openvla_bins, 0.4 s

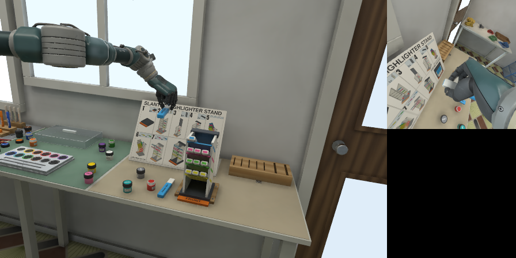R -105 -90 1023, -3 83 56, 98 14 -15, 11, tips 16 28 124, 17 62 126, 7 45 63, -10 43 56, -22 42 51. Base. Camera 542, 8 -95 -32

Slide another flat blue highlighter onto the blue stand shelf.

129 109 122 128 128 128 0 128 128 128 128 128 128 128 128 128 128 128 128 128 128 128 128 128 128
